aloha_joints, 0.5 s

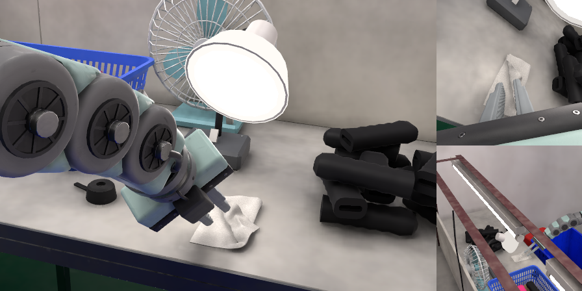R joints 13 -3 21 21 47 -10 -61, 564 -282 40, 72 -18 -67, 41 -67 62, 18. Torso joints 371. Camera 48 -402 355, 90 20 -39, 25 -97 6
[0.219, -0.044, 0.374, 0.372, 0.815, -0.179, -1.064, 0.16, 0.371]

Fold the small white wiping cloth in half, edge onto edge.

[0.294, -0.027, 0.446, 0.393, 1.098, -0.269, -1.071, 0.27, 0.370]
